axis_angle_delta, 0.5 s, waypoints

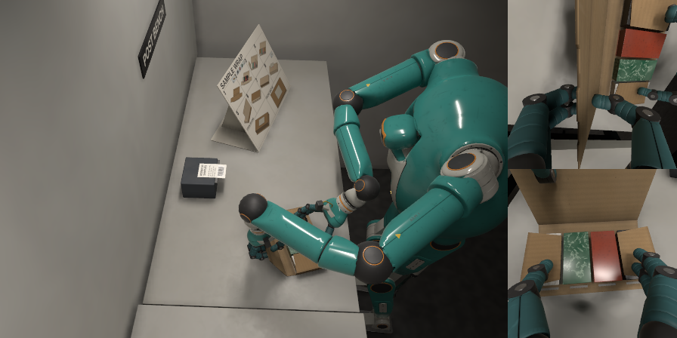R 374 239 42, 60 22 -77, 40 -92 5, 118, tips 0 -68 146, 12 67 147, -12 67 147. L 470 339 69, -22 -11 -97, -87 -42 24, 0, tips 0 8 128, 12 -8 130, -12 -10 129. Base. Camera 421 989 1141, 11 -66 -74, -99 -17 1

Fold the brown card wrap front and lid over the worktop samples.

right position: 0.1 0.0 -0.1; rotation: -0.91 -0.35 -0.21 0.2; gripper: 11.6; thumb: 0.0 0.2 0.1; index: 0.0 0.0 -0.1; middle: 0.0 -0.1 0.0
left position: -4.8 -2.2 2.2; rotation: 0.48 -0.88 0.00 5.9; thumb: 0.0 -0.3 -0.2; index: 0.0 0.4 -0.2; middle: 0.0 0.1 -0.1
base: 0.0 -0.1 0.0
